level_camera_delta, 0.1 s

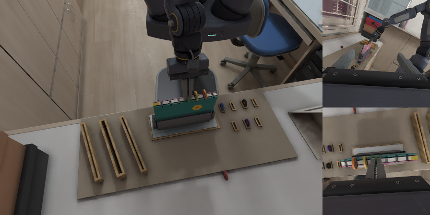R 61 499 351, 5 95 -32, -99 0 -17, 4. L 474 346 577, -89 7 -45, -44 -31 84, 110. Camera 684, -4 85 52, 100 4 0

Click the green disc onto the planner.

R500495499500500500496 L500500500500500500500
